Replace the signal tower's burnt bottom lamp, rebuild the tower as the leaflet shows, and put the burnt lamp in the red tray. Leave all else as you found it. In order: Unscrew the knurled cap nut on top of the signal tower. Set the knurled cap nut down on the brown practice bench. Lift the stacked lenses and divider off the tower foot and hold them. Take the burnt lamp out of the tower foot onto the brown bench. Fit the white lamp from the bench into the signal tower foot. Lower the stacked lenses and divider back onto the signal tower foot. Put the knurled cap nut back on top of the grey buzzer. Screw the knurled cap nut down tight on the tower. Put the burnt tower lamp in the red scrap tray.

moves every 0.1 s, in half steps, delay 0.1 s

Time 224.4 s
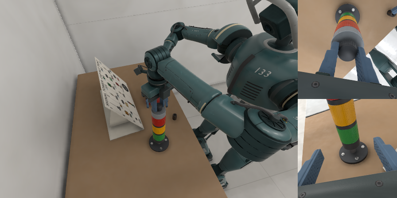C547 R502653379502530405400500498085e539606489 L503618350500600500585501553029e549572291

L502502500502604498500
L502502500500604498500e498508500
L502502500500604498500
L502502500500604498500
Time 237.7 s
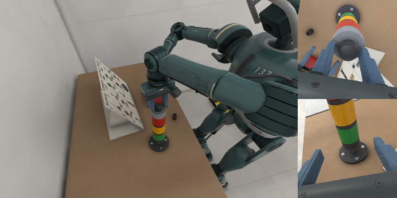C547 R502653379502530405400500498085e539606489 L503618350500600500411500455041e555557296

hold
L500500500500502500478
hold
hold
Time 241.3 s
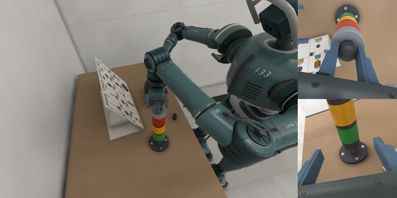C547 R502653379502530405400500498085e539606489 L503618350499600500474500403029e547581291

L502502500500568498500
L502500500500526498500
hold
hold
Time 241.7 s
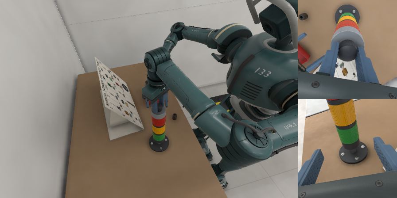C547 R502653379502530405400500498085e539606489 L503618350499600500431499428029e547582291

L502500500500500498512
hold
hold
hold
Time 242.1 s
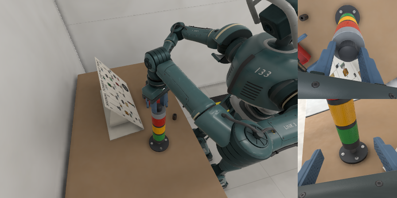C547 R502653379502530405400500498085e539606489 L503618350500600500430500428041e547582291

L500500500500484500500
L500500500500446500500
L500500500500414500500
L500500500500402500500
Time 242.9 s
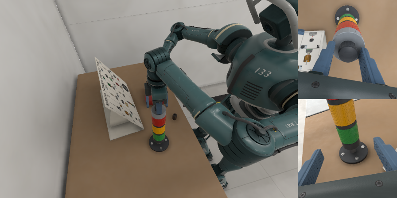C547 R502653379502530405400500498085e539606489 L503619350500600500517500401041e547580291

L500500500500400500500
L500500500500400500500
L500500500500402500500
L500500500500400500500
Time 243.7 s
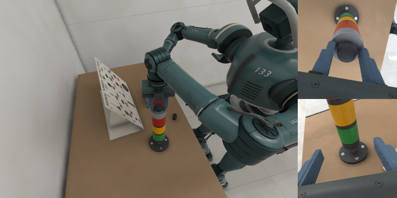C547 R502653379502530405400500498085e539606489 L503619350500600500599500511041e548576291

L500500500
hold
hold
L500500500500500500478
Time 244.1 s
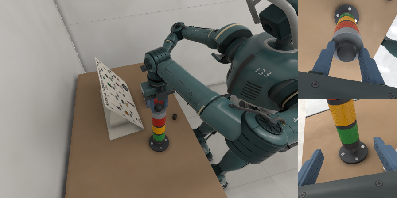C547 R502653379502530405400500498085e539606489 L503619350500600500595500531041e549574291

hold
hold
hold
L502500500500514498500
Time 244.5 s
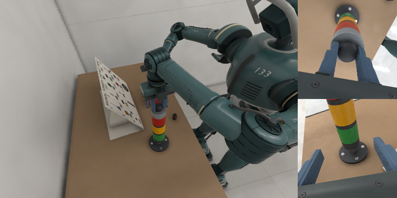C547 R502653379502530405400500498085e539606489 L503619350500600500595500531029e549574291

L502500500500548500500
L502500500500578500500
L502500500500588500500
L500500500500588500500
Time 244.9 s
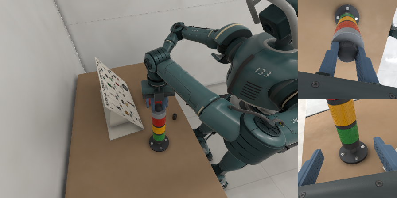C547 R502653379502530405400500498085e539606489 L503619350500600500600500499029e549575291

L500500500500588498500
L500500500500584498500
L500500500500576500500
L500500500500568500500
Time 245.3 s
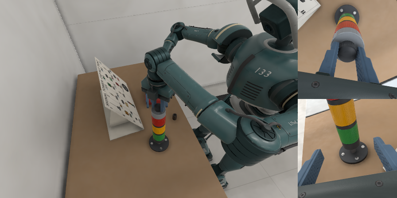C547 R502653379502530405400500498085e539606489 L503619350500600500578500438029e548578291

L500500500500566500500
L500500500500566498500
L500500500500566498500
L500500500500558500500
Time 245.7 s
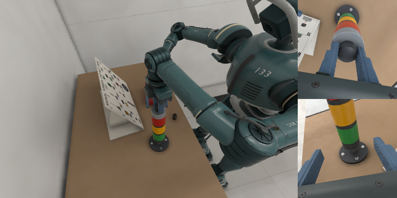C547 R502653379502530405400500498085e539606489 L503619350500600500538500408029e547579291

L500500502500532500500
hold
hold
R506508501510500500463 L500500502500502500519
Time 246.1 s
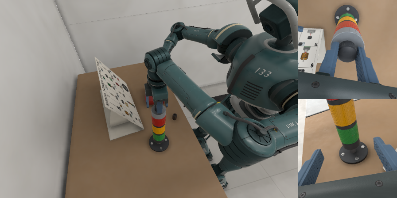C547 R502653379502530405400500498085e539606489 L503619350500600500513500401029e547580291

R516516503522500500500
R524524504536500500500 L500500500
R531532507548498502500e475420478 L500498498
R535536508557500501500e466398460 L500484498
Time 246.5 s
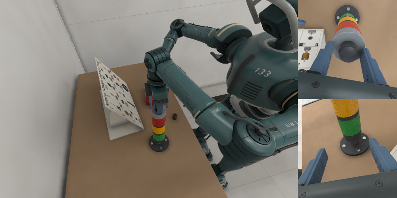C547 R506657380502545411400500498066e537599488 L503619350500600500513500401048e547580291

R536538512559502502500e458376426 L500470500e508470503
R532532516553500501500e462384414 L500462498e511456504
R528526515547500500500e472420424 L501460496e510464504
R528526513545502499500e477448431 L504462490e511474498
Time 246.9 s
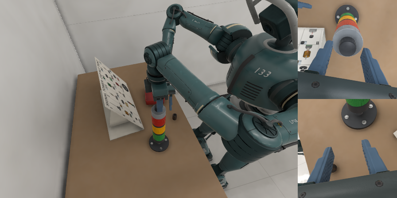C547 R513664382502576435400500497048e529576474 L503613350500600499513500401048e548575292

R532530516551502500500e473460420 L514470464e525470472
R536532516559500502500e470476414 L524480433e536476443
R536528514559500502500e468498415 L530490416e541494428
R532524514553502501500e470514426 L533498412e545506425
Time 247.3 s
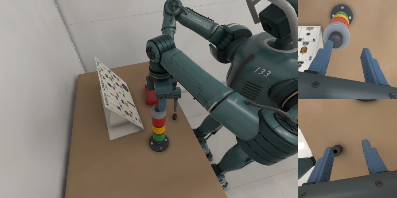C547 R520670385501595469400500497048e524567458 L506606342500600499513499401048e553569286

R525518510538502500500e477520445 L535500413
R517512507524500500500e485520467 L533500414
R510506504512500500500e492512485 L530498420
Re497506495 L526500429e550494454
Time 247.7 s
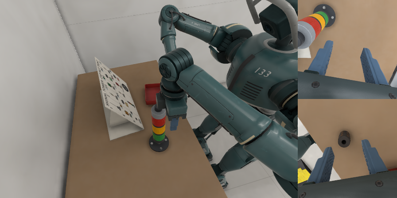C547 R526674387500600498400500497048e518571445 L513606323500600500513500401048e564571270

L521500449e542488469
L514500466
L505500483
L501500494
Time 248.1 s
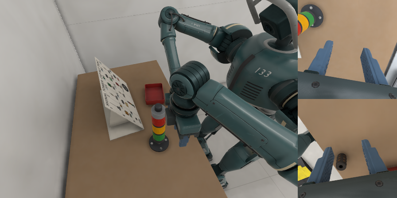C547 R526675387500600500400500498048e518572445 L518606311500600500512500401048e572570262

hold
hold
R506500513500500500496e501510518 L500500500
R514502527e501524543
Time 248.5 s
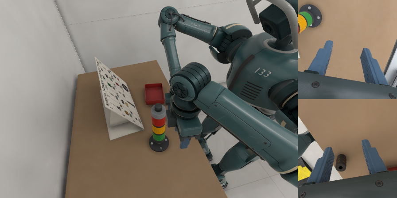C547 R526675387500600500400500497048e518572445 L518606310500600499513500401048e573570262

R522502540e506536562
R525504547e510542571
R525508547e515542569
R521514542e515538555
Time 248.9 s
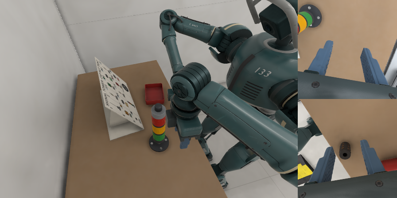C547 R531675396500600500400500498044e519578457 L518606310500600499513499401048e573570262

R513526529500498498500e510544538
R504534511e501548516
R502538502e498552510
R500538500e499550506
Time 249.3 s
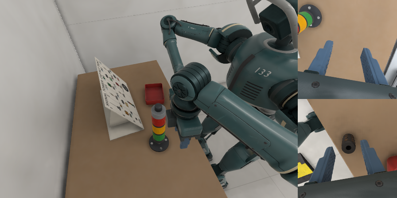C547 R533681402500600500400500497044e521588466 L518606310500600499513499401048e573570262

R500534500e501548506
R500528500
R500516500
hold
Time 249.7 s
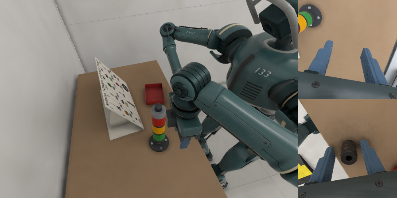C547 R533688402500600500400500497044e521598467 L518606310500600499513499401048e573570262

hold
R500500500500500500474
hold
hold
hold
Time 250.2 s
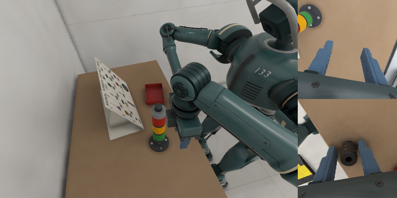C547 R533688402500600500400500497031e521598467 L518606310500600499513499401048e573570262

hold
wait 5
R500498500
R500482500
R500462500
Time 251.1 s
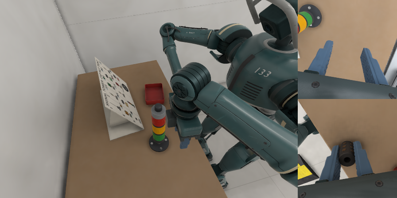C547 R533688402500600500400500497022e521598467 L518606310500600499513499401048e573570262

R495444505
R488436512
R467442529
R448458546
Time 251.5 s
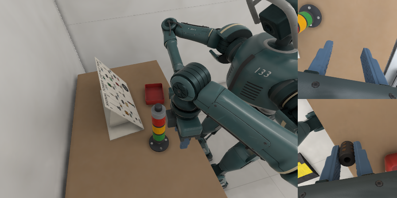C547 R532677403500600500400500497022e524592471 L518606310500600499513499401048e573570262

R433478560500500500500
R424496568e544494552
R419504571
R419502569
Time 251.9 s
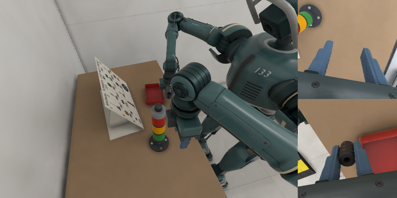C547 R518671416501600500400501497022e534589484 L518606310500600499513500401048e573570262

R424502566500500502500
R431502559
R448502546
R464502530
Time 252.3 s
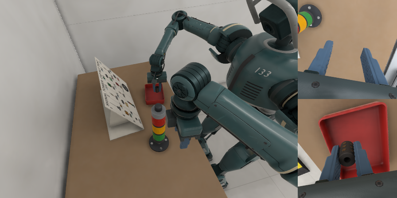C547 R502672430500600500400500497022e539591489 L518606310500600499513499401048e573570262

R481500515
hold
R500500500
hold
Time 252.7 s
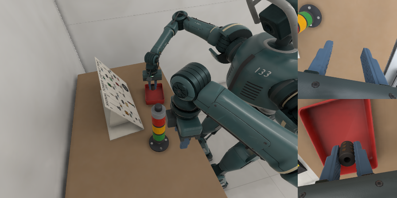C547 R497672434500600500400500497022e540591490 L518606310500600499513499401048e573570262

R500502500
R500514500
R500526500
R500538500
R500546500
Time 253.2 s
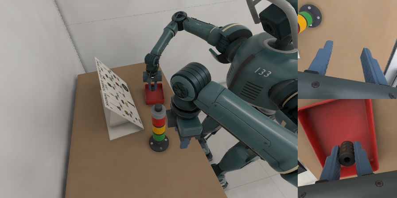C547 R497675434500600500400500497022e539592489 L518606310500600499513499401048e573570262

R500540500
R500530498
R500516500
hold
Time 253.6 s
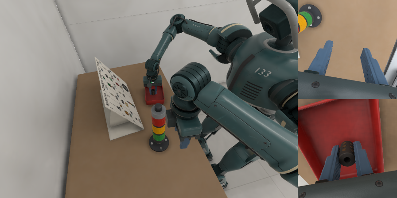C547 R497684434500600500400500497022e537595487 L518606310500600499513499401048e573570262

hold
hold
hold
R500504500
R500508500
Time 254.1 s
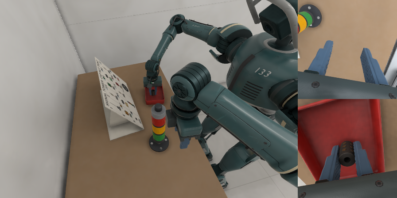C547 R497684434500600500400500497022e537595487 L518606310500600499513499401048e573570262

R500510500
R500512500
R500512500
R500510498
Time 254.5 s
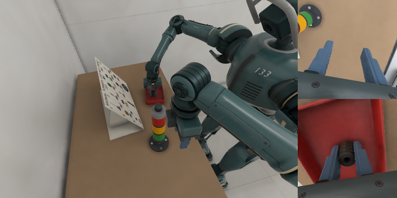C547 R497687434500600500400500497022e536596487 L518606310500600499513499401048e573570262

R500510498
R500500500
hold
hold
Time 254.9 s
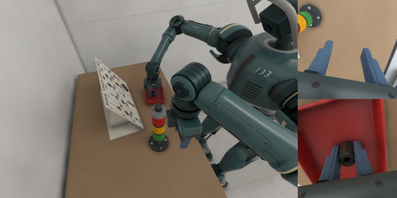C547 R497688434500600500400500497022e536596487 L518606310500600499513499401048e573570262

hold
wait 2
R500500500500500500528
hold
hold
